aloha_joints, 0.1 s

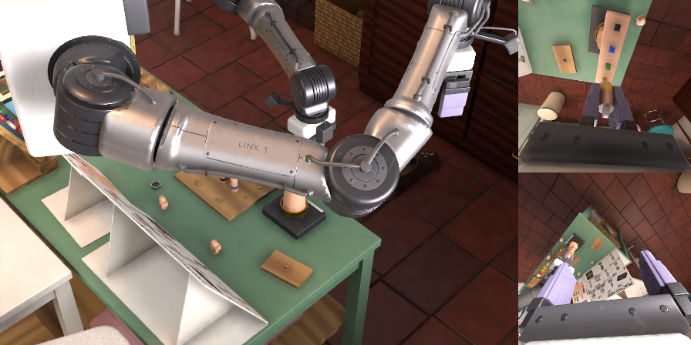R joints 75 21 -56 84 71 -115 54, 590 -122 560, 0 0 -100, 0 -100 0, 94. L joints 53 32 -87 103 55 -81 18, 425 105 241, 0 -1 -100, 82 57 0, 17. Torso joints 622. Camera 157 -1082 1350, 9 71 -69, 99 -14 -2
[0.927, 0.555, -1.522, 1.804, 0.965, -1.412, 0.321, 0.18, 1.304, 0.370, -0.981, 1.460, 1.238, -2.013, 0.940, 1.00, 0.622]

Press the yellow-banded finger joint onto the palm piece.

[0.920, 0.553, -1.526, 1.802, 0.957, -1.407, 0.323, 0.00, 1.304, 0.370, -0.981, 1.460, 1.238, -2.013, 0.940, 1.00, 0.622]
